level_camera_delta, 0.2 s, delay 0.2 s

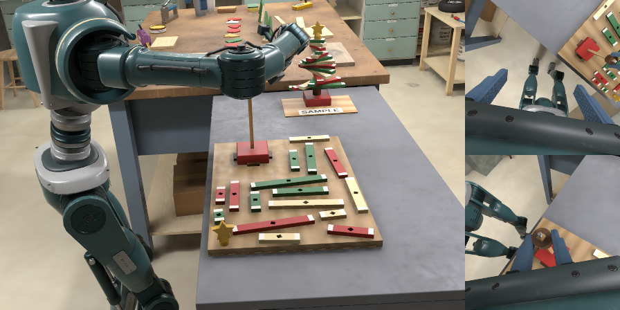R 17 468 1285, -51 70 50, 71 1 70, 29. L -125 278 1481, 0 100 0, 44 0 -90, 110. Base. Camera 708, -3 47 88, 100 7 0

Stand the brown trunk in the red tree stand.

R500596501500500500490 L500500500
